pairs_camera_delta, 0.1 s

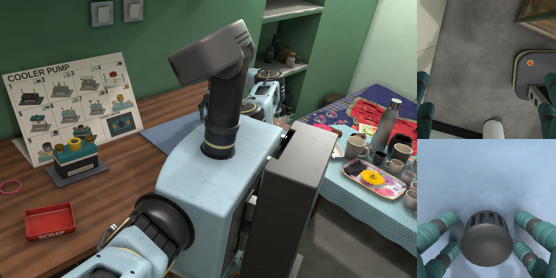R 13 -80 1561, -11 83 55, 64 48 -60, 56, tips 19 -36 131, 19 36 131, -19 37 131, -19 -37 131. L -461 281 560, -11 83 55, 44 -45 78, 112, tips 19 66 131, 19 -66 131, -19 -66 131, -19 66 131. Base. Camera 811, 11 -83 -55

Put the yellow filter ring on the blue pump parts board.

R: position x=+2 y=-18 z=-12 rotation rx=+0.1 ry=+0.0 rz=+0.0 grip=+1 thumb thumb_x=+0 thumb_y=+0 thumb_z=+0 index index_x=+0 index_y=+0 index_z=+0 ring ring_x=+0 ring_y=+0 ring_z=+0 | L: rotation rx=+0.0 ry=+0.0 rz=+0.1 | base forward=+0 left=+0 turn_left=+0.0
